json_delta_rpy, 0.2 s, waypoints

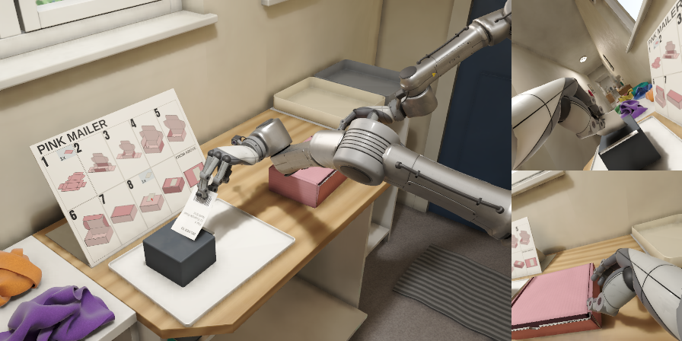R 680 -146 891, 25 72 -64, 94 -34 -1, 34, tips 15 26 134, 26 76 136, 7 76 135, -11 43 71. L 793 377 952, 8 73 -67, -6 -67 -74, 0, tips 17 -40 134, 26 -52 135, 7 -54 135, -11 -45 62. Base. Camera 169 1100 1591, 48 -71 -52, -83 -56 0

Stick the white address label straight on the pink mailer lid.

{"right": {"position": {"x": 0.4, "y": -0.6, "z": -5.2}, "rotation": {"roll": 0.0, "pitch": -0.9, "yaw": -0.6}, "grip": 0.35, "thumb": {"thumb_x": 0.0, "thumb_y": -2.3, "thumb_z": 1.0}, "index": {"index_x": -0.1, "index_y": -0.3, "index_z": -0.2}, "middle": {"middle_x": 0.1, "middle_y": -0.3, "middle_z": 0.1}, "ring": {"ring_x": 0.0, "ring_y": 0.0, "ring_z": 0.1}}, "left": {"position": {"x": -11.5, "y": -42.6, "z": 45.2}, "rotation": {"roll": 0.9, "pitch": -0.9, "yaw": -10.5}, "thumb": {"thumb_x": -2.0, "thumb_y": -6.0, "thumb_z": -2.0}, "index": {"index_x": -1.5, "index_y": 1.8, "index_z": -1.3}, "middle": {"middle_x": -0.2, "middle_y": 2.6, "middle_z": -1.0}, "ring": {"ring_x": 0.5, "ring_y": 0.4, "ring_z": 0.3}}, "base": {"forward": -0.5, "left": 0.1, "turn_left": 0.0}}
